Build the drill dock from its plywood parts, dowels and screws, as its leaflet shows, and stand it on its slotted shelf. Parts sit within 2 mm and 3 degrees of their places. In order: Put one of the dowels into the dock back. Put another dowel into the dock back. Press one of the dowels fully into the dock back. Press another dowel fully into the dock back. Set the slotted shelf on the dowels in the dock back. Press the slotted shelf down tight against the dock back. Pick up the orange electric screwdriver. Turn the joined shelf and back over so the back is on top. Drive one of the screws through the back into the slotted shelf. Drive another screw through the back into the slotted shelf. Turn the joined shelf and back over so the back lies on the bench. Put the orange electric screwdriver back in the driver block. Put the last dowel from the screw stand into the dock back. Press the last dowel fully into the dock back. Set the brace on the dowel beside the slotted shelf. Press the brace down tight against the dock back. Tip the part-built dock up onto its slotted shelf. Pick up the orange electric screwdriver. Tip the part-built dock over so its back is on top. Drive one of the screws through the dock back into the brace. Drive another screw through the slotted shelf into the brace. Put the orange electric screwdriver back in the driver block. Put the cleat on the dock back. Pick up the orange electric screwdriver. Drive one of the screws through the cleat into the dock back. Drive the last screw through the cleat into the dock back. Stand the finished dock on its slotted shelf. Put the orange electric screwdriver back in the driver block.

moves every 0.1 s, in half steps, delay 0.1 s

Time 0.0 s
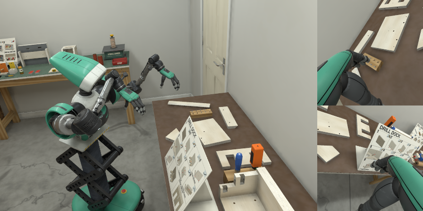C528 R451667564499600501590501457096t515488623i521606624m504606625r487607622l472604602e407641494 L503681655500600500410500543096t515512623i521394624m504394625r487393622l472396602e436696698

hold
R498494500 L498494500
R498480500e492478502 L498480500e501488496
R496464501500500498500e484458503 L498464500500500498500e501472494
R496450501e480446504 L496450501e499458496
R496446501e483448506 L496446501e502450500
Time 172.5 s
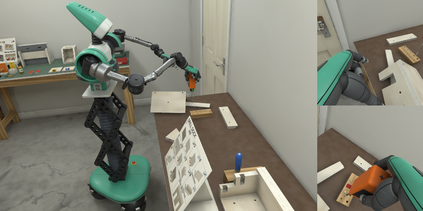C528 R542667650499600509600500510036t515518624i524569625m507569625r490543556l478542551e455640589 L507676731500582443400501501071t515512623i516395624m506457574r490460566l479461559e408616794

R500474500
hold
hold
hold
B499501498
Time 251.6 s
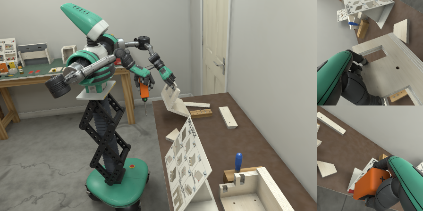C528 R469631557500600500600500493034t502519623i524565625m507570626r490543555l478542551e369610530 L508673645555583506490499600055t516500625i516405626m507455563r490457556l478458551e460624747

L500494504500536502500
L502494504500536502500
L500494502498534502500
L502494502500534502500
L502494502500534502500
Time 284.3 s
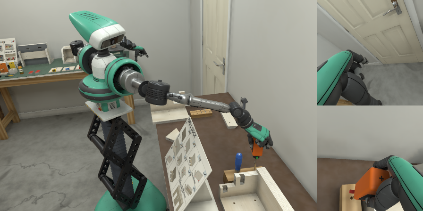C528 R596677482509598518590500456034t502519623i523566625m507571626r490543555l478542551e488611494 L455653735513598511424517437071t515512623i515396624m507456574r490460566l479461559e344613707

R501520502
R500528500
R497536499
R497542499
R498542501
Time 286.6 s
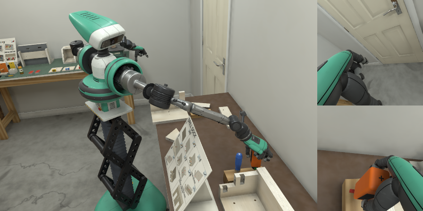C528 R597693482509598518590500456060t510508624i523582625m507584625r490541559l478541553e492617497 L455653735513598511424517437071t515512623i515396624m507456574r490460566l479461559e344613707

Ri501507500r500499505l502498504
Rt502499500l501498503
Rr500500502l500499504
Rr500500501l500500502
Rr500500501
hold
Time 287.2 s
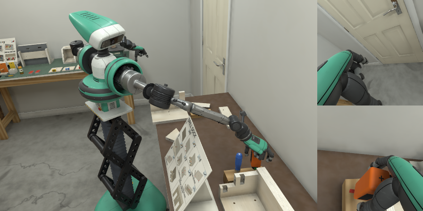C528 R597693482509598518590500456075t515502624i524592626m507592625r490540566l479539559e492617497 L455653735513598511424517437071t515512623i515396624m507456574r490460566l479461559e344613707

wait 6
E504501
R500500500 E522504
E553508
E587513
E614517
E628519
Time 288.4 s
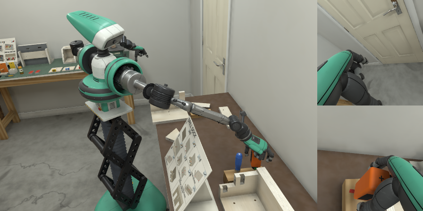C528 R597693482509598518590500456075t515502624i524592626m507592625r490540566l479539559e492617497 L455653735513598511424517437071t515512623i515396624m507456574r490460566l479461559e344613707

E627519
E610517
E579512
hold
hold
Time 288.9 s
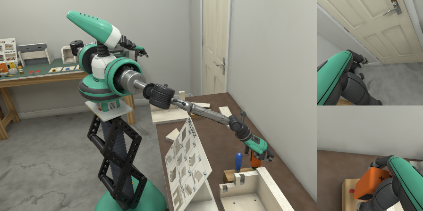C528 R597693482509598518590500456075t515502624i524592626m507592625r490540566l479539559e492617497 L455653735513598511424517437071t515512623i515396624m507456574r490460566l479461559e344613707

hold
hold
hold
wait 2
R500478500
R500456500
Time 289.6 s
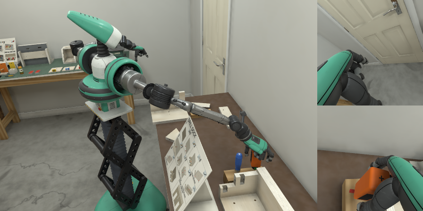C528 R597693482509598518590500456075t515502624i524592626m507592625r490540566l479539559e492617497 L455653735513598511424517437071t515512623i515396624m507456574r490460566l479461559e344613707

R500442500
R500438500
R500434500
R502434499
R502444501
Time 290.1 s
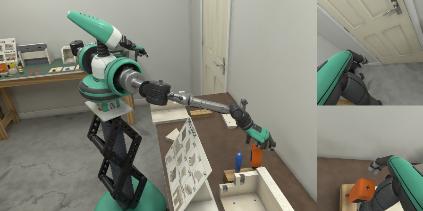C528 R597677482509598518590500456075t515502624i524592626m507592625r490540566l479539559e489612495 L455653735513598511424517437071t515512623i515396624m507456574r490460566l479461559e344613707

R500460500
R500478500
hold
hold
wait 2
Rt500497500i498504500m499490499
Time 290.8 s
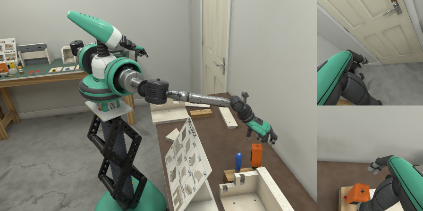C528 R597669482509598518590500456075t515502624i524592626m507592625r490540566l479539559e487610494 L455653735513598511424517437071t515512623i515396624m507456574r490460566l479461559e344613707

Rt500492500i495509500m498468485
Rt500488499i493511498m499455462
Rt501490499i494508498m500467456
Rm501486471
Rm501497489
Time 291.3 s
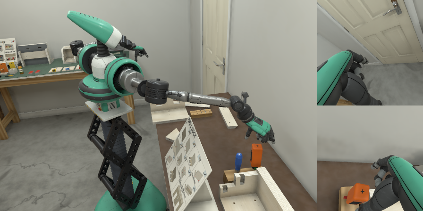C528 R597669482509598518590500456070t515490624i517604624m505546589r490540566l479539559e487610494 L455653735513598511424517437071t515512623i515396624m507456574r490460566l479461559e344613707

Rt500499500m501499494
hold
Rm500500497
hold
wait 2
R496506522500502500500t500506502i500491502
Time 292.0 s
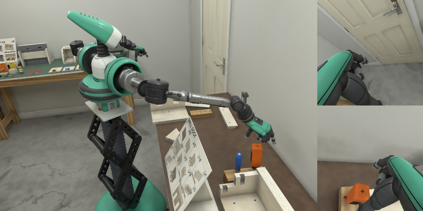C528 R597669482509598518590500456072t515487623i516605624m506543575r490540566l479539559e487610494 L455653735513598511424517437071t515512623i515396624m507456574r490460566l479461559e344613707

R493510546t500511502i500485502
R491516570500502500500t500513501i500484501e487492494
R488520586500504500500t500511500i499489500e491496495
R487524598500504500500t500509499i500489499
R486526602500504500500t500510500i500489500
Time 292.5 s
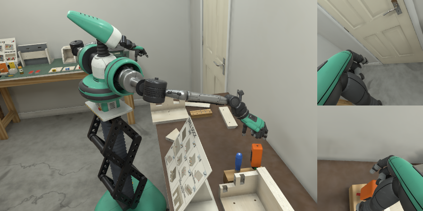C528 R595673495509598517589500454049t515502625i515588626m506543575r490540566l479539559e485608493 L455653735513598511424517437071t515512623i515396624m507456574r490460566l479461559e344612707

R487524606502504501500t500512500i500488500
R487524606502504501500t500511500i500488500
R485526604501504498500t500510500i500488500
R485526604501504498500t500509500i500495500
R485524604502504501500t500509500i500495500
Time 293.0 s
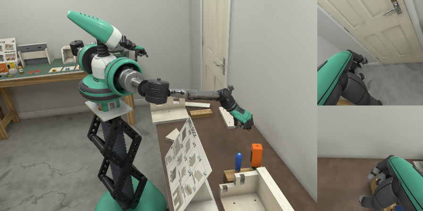C528 R591680523510598517587500450024t515518625i515569625m506543575r490540566l479539559e488610495 L455653735513598511424517437071t515512623i515396624m507456574r490460566l479461559e344613707

R487524604502504501500t500501500i500498500
R487524604500504500500t500506499i501490498m500500499r500500499l500501499
R485524604500504500500t500502500i500498500m500500499r501500500l500501500
R485526604500504500500t500505500m500501500r500500501
R485526604500504500500t500504499i500498499m500500501r500500501
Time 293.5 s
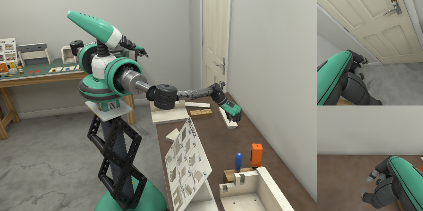C528 R586686551510598517585500447010t515526624i516561625m506543574r490540566l478539559e497621501 L455653735513598511424517437071t515512623i515396624m507456574r490460566l479461559e344613707

R485524606500504500500t501514496i502487496m500500498r500500497l501500498
R485522606500504500500t499501500i499502500m500499500r500500499l501499500e539546561
R485524604500504500500e537542567
R487524604501504498500t499494502m500500501e532546571
R485526604501504498500r500500501l500500501
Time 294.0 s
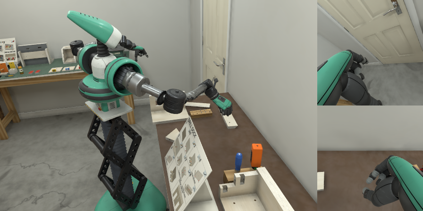C528 R582693579511598516582500443005t515532624i516561624m506543574r490540565l479539559e507635516 L455653735513598511424517437071t515512623i515396624m507456574r490460566l479461559e344612707

R485526604500504500500
R485524604500504500500
R485522604501504498500
R483524603501504498500e513520593
R483524603500504500500e516500598
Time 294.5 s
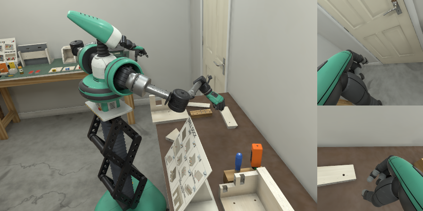C528 R578700608511598516580500440009t515530624i515563625m506543574r490540566l479539560e513646539 L455653735513598511424517437071t515512623i515396624m507456574r490460566l479461559e344612707

R486524602500504500500e515484602
R486524600501504498500e508484606
R487526598501504498500e497486607
R487530590500504500500e485494606
R491536568e479500590
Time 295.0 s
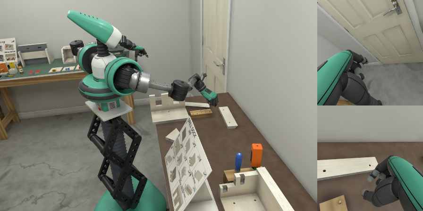C528 R574708635512598515578500437009t515530624i515563625m506543574r490540566l479539560e514643567 L455653735513598511424517437071t515512623i515396624m507456574r490460566l479461559e344612707

R493544546e477504568
R496542522501500498500
R498534506
R501520498
hold
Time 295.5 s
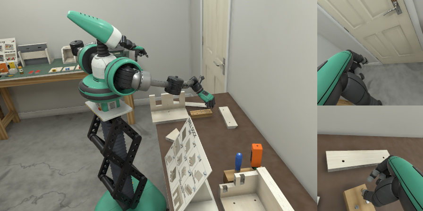C528 R572718647513598515577500436009t515530624i515563625m506543574r490540566l479539560e509645584 L455653735513598511424517437071t515512623i515396624m507456574r490460566l479461559e344613707

hold
hold
hold
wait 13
R498510501499502502500
R496520501501502504500
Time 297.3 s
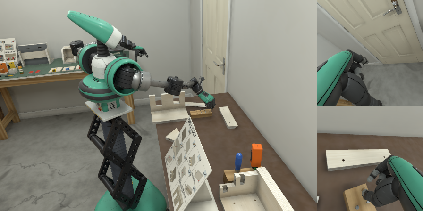C528 R572719646513598515577500436009t515530624i515563625m506543574r490540566l479539560e508645584 L455653735513598511424517437071t515512623i515396624m507456574r490460566l479461559e344613707

R496522501501500504500
R498520499499500502500
R500516500
R500514500
hold
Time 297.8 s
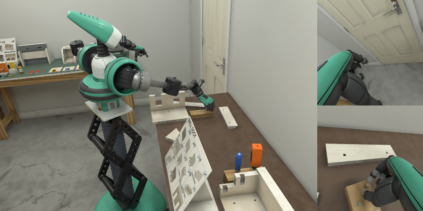C528 R571725647510598515576502435009t515530624i515563625m506543574r490540566l479539560e506647587 L455653735513598511424517437071t515512623i515396624m507456574r490460566l479461559e344613707

hold
hold
hold
Rt501500500
hold
